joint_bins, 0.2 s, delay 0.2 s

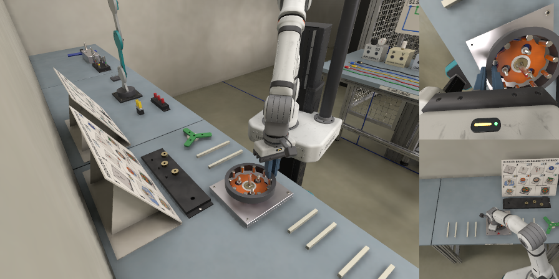R joints -23 18 118 0 44 144, 466 174 73, 0 0 -100, 86 -51 0, 11. Torso joints 455. Camera 1033 436 619, -61 -55 -56, -65 76 -4

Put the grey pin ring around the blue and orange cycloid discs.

128 130 129 128 126 128 1 128
